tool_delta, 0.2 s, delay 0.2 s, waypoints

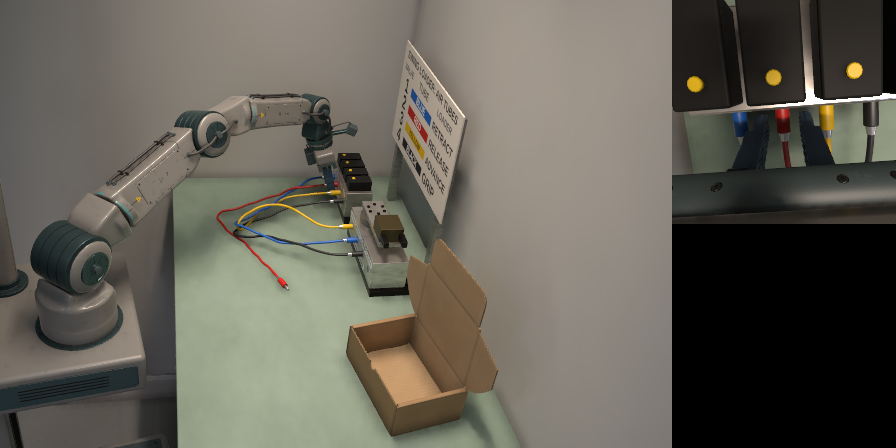R 88 997 1663, 28 96 5, 19 -1 -98, 28. Base. Camera 1913, 6 56 83, 99 -10 0

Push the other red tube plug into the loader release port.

R498518464500500501500 B500500500
